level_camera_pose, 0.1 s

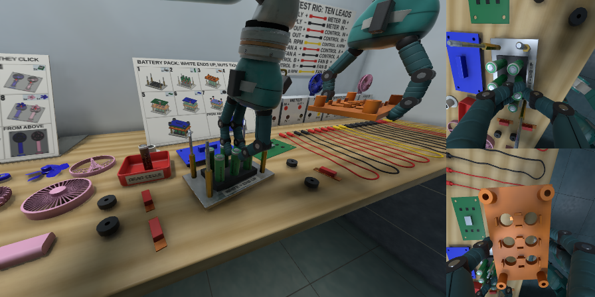R 243 42 276, 0 100 0, 56 0 -83, 85, tips 0 -52 146, 12 50 147, -12 50 147. L 31 121 247, -12 98 12, 54 17 -82, 1, tips 0 10 144, 12 0 143, -12 -16 146. Head -6 25. Camera 201, 0 42 91, 100 0 0
R561510319500600500556500417085t500500500i500500500m500500500 L508530312488598512554517418001t500500500i500500500m500500500 E500500

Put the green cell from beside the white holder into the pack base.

R561510319500600500556500417071t500536495i500472497m500471497 L507531313492599506555510417000t500480489i500495502m500532482
